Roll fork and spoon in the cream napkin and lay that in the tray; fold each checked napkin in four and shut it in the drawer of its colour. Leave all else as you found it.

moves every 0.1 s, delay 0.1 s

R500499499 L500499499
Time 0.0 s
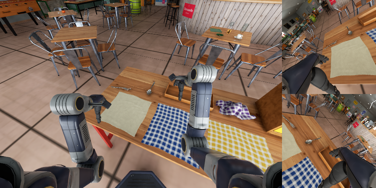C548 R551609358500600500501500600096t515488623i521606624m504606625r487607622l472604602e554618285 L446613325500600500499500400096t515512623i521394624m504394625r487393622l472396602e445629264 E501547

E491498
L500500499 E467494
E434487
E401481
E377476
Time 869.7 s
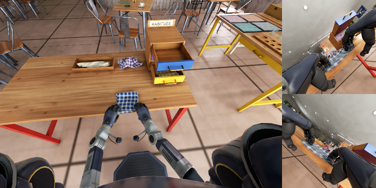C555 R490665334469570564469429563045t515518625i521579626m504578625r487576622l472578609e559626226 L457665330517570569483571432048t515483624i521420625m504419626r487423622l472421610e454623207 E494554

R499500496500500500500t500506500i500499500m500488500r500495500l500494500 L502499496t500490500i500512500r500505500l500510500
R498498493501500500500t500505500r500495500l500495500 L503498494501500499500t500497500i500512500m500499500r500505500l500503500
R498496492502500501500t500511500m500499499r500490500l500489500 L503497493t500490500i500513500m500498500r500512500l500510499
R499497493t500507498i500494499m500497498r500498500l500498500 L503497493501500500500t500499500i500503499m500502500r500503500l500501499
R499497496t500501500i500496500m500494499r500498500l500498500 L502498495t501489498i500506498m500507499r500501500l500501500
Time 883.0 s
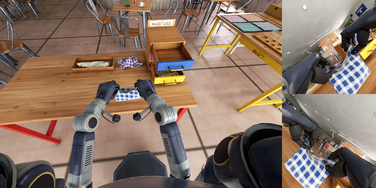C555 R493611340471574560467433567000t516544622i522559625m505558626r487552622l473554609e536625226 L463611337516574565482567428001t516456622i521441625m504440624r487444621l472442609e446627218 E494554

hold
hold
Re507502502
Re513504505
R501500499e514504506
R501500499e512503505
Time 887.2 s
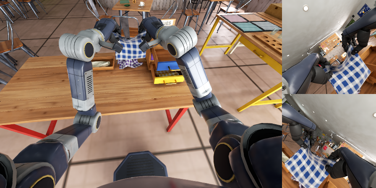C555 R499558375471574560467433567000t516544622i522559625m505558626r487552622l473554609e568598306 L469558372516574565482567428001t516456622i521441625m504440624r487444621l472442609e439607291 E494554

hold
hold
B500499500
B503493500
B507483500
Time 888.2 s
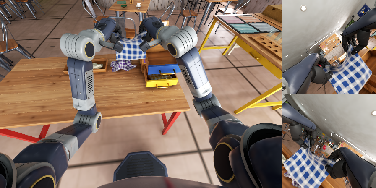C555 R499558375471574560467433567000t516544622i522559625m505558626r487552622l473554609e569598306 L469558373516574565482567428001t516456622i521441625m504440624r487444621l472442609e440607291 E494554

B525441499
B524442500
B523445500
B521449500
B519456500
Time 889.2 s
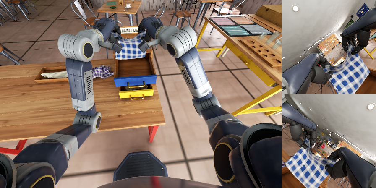C555 R498558375470574560467433567000t516544622i522559625m505558626r487552622l473554609e567598306 L468558372516574565482567428001t516456622i521441625m504440624r487444621l472442609e438607290 E494554

hold
hold
hold
hold
hold
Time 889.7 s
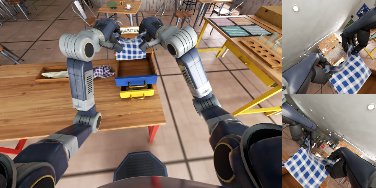C555 R499558375471574560467433567000t516544622i522559625m505558626r487552622l473554609e568598306 L469558372516574565482567428001t516456622i521441625m504440624r487444621l472442609e439607290 E494554

L499499498
hold
hold
hold
hold
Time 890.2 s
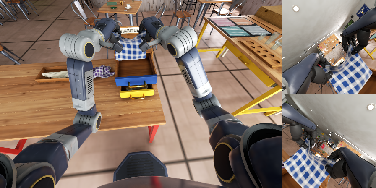C555 R499558375471574560467433567000t516544622i522559625m505558626r487552622l473554609e568598306 L469558372516574565482567428001t516456622i521441625m504440624r487444621l472442609e439607291 E494554

hold
hold
hold
hold
hold
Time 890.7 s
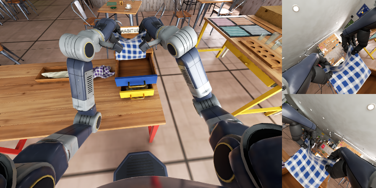C555 R499558375471574560467433567000t516544622i522559625m505558626r487552622l473554609e568598306 L469558372516574565482567428001t516456622i521441625m504440624r487444621l472442609e439607291 E494554

R501500505 L501500505499500500500
R503500512499500499500 L503501512
R504501517498500499500 L504501517498500500500
R503501520498500499500 L504502519498500501500
R503502521498500499500 L505501520498500501500
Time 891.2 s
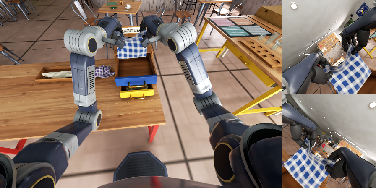C555 R500559382472576558466435568000t516544622i522559625m505558626r487552622l473554609e568595308 L471559379516576563481565426001t516456622i521441625m504440624r487444621l472442609e440604293 E494554

R504501520498500499500 L505502519497500501500
R503501516498500499500i498483494 L503501516
R501502513498501499500 L501502513498500500500
R499505510 L500505509
R499508507499500500500i499483493 L499508506499500500500
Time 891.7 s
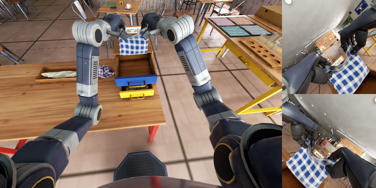C555 R501561391473579555465439571000t516544622i521559626m505558626r487552622l473554609e567592310 L472561388515579559481561423001t516456622i521441625m504440624r487444621l472442609e441600297 E494554

R499511505498500499500t503523489r500499500l500499500 L499511505499500501500
R499513505498500499500m500489495 L499513505498500501500
R499515504 L499515504
R499516504499500500500 L499517503499500500500
R500516503499500499500t503524488 L499516502499499500500
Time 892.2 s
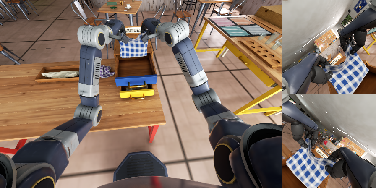C555 R501569395474581553465441573000t516544622i522559626m504558626r487551622l473553609e567595309 L472569391514581557480558421001t516456622i521441625m504440624r487444621l472442609e441602295 E494554

R499515502499500499500e502504497 L499513502499499500500
R500511501 L500511502499500500500
R500508501499500500500i498482493 L500508501
R500504500 L499504500
L499501499
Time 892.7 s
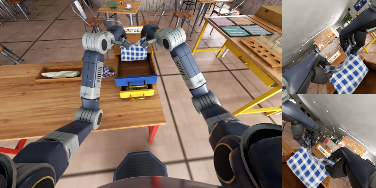C555 R501575396475582551464443574000t516544622i520559626m504557626r487551622l473553609e567596308 L472575393514582556481557420001t516456622i521441625m504440624r487444621l472442609e441604293 E494554

Rt503524488
Rm500489495
hold
hold
Rr500499500l500499500
hold
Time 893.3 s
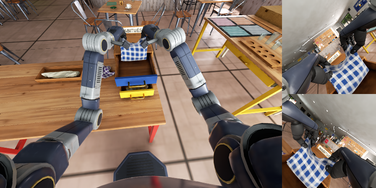C555 R500575396475582551464443574000t515543622i519559626m503556626r487550622l473552609e567596308 L471575393514582556481557420001t516456622i521441625m504440624r487444621l472442609e441605293 E494554

R500499498
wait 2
R500499499
R500500499 L500501499
R500502498 L500503499
R499505498 L499505498
R499507498 L499506498
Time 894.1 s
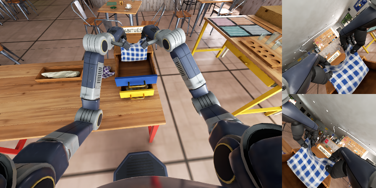C555 R501576396475582551464443574000t515543622i519559626m503556626r487550622l473552609e567597307 L471576392514582556481557420001t516456622i521441625m504440624r487444621l472442609e441605292 E494554

R500508498 L500507498
R501508498 L500508497
R500508497 L500508497
R500508496 L499508496
R500508495 L500509495
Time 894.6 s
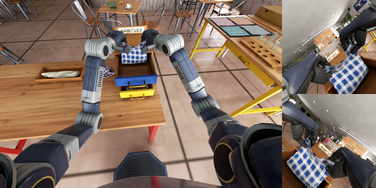C555 R501581395475582551464443574000t515543622i519559626m503556626r487550622l473552609e567601304 L471581392514582556481557420001t516456622i521441625m504440624r487444621l472442609e441608290 E494554

R500508493 L500509493
R500509492 L501508492
R501509492 L501509492
R501508492 L501509492
R501509492 L501509491499500500500
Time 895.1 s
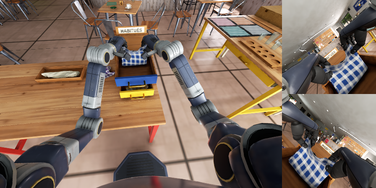C555 R501586391475582551464443574000t515543622i519559626m503556626r487550622l473552609e568605300 L472586388514582556481558421001t516456622i521441625m504440624r487444621l472442609e441612285 E494554

R500509491 L500508490
R500509490499500499500 L501509490499500501500
R501508489 L501509490499500501500
R501508489499500499500 L501508490499500500500
R500508489498500499500 L501507489498500500500
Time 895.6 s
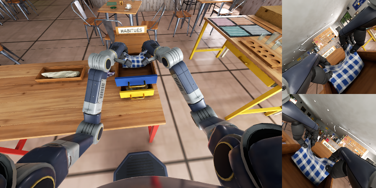C555 R502591387476583550463444574000t515543622i519559626m503556626r487550622l473552609e568609296 L472591383513583554480556419001t516456622i521441625m504440624r487444621l472442609e441616281 E494554

R500507489 L500508489
R501508489498500499500 L500507489499500501500
R501508489 L500508489498500501500
R501507489498500499500 L501507489
R501507488 L501507488498500500500
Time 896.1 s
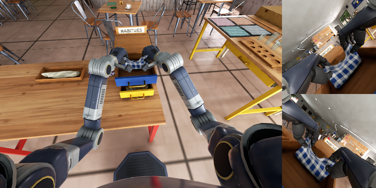C555 R502596381477585548463447576000t515543622i519559626m503556626r487550622l473552609e568613292 L473596378513585552480553418001t516456622i521441625m504440624r487444621l472442609e441619276 E494554

R501507488498500499500e503503493 L501506488498500500500
R501507488498500499500e503503494 L501507488498500501500
R501505490 L501506490498500501500
R500504492499500499500 L501505492
R500503494 L501502494499500500500
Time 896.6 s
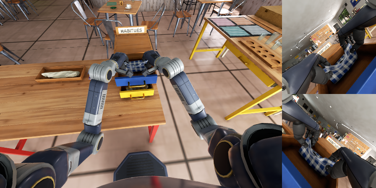C555 R503599376478586546462449577000t515543622i519559626m503556626r487550622l473552609e568615288 L474599373512586549479550416001t516456622i521441625m504440624r487444621l472442609e441621272 E494554

R500501497499500500500
hold
hold
hold
R500499497 L500499497
R500500494 L500500494499500500500
